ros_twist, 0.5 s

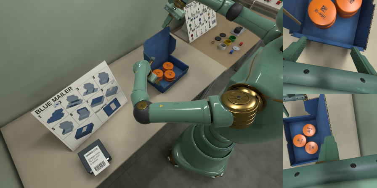R 615 -43 329, 21 51 -84, 97 2 26, 0. L 509 141 88, 1 -50 -87, -100 -2 0, 100. Base. Camera 108 635 868, 39 -39 -83, -69 -72 1

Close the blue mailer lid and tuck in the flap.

right_twist: {linear: {x: -0.006, y: -0.003, z: -0.047}, angular: {x: 0.00, y: 0.00, z: -0.02}}
right_gripper: {position: 0.001}
left_twist: {linear: {x: 0.003, y: 0.003, z: -0.036}, angular: {x: 0.00, y: 0.00, z: -0.02}}
left_gripper: {position: 0.100}
cmd_vel: {linear: {x: 0.000, y: 0.000}, angular: {z: 0.000}}
